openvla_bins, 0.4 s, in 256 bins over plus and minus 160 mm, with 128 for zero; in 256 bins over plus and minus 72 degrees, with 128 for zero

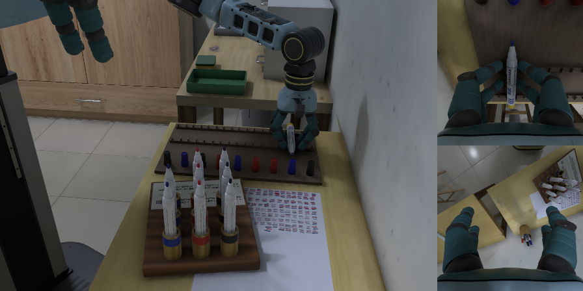R -151 -61 304, 0 86 51, 55 -43 72, 112, tips 19 -66 131, 19 66 131, -19 66 131, -19 -66 131. L 170 -12 923, 0 86 51, -99 -7 11, 22, tips 19 19 131, 19 -19 131, -19 -20 131, -19 19 132. Base. Camera 1241, 0 -86 -51

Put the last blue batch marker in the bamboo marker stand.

128 128 128 128 128 128 255 128 128 128 128 128 128 128 128 128 128 128 128 127 128 129 128 128 128 30 128 127 128 128 133 128 128 132 128 128 124 128 128 128 128
